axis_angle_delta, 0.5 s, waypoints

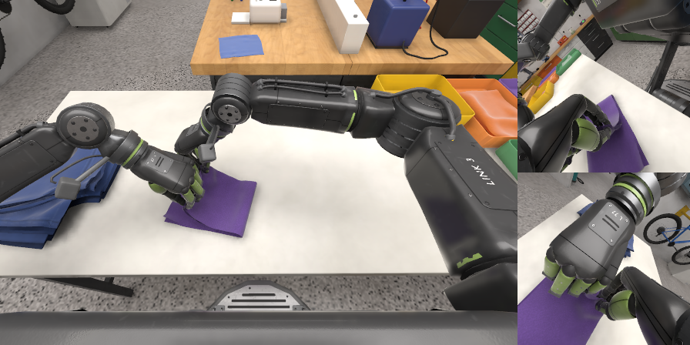R 408 140 77, -1 -5 -100, 20 98 -5, 0, tips 15 39 125, 21 51 126, 3 51 126, -12 47 122, -28 49 109. L 317 163 78, -1 -5 -100, 20 98 -6, 0, tips 16 -42 122, 21 -56 125, 4 -56 124, -12 -51 122, -27 -53 110. Base. Head 0 55. Camera 94 2 510, 57 0 -82, 0 -100 0

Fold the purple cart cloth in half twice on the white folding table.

right position: 0.0 0.5 -0.8; rotation: 0.54 -0.73 -0.43 0.1; gripper: 0.0; thumb: 0.2 2.2 -0.9; index: -0.2 -1.3 -0.5; middle: 0.1 -0.7 -0.3; ring: 0.0 0.0 0.0; little: 0.0 0.1 0.0
left position: -0.2 0.6 -0.8; rotation: 0.62 -0.78 -0.12 0.1; thumb: 0.1 -1.1 -0.4; index: 0.0 0.8 -0.3; middle: 0.0 0.4 -0.2; ring: 0.0 -0.1 0.0; little: 0.0 0.0 0.0
base: 0.0 0.0 0.0
